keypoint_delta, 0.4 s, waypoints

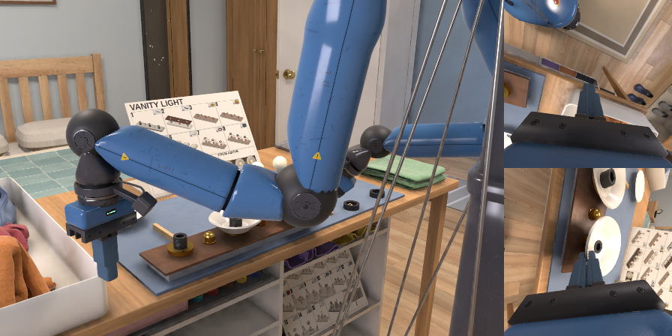R 131 426 1090, -68 70 24, -65 -72 24, 5. L -230 390 674, 0 100 0, -61 0 -79, 0. Base. Camera 1319, 0 31 95, 100 0 0

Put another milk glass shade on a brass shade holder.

R499504499497497503504504500 L499500500501500501501500501 B500500500
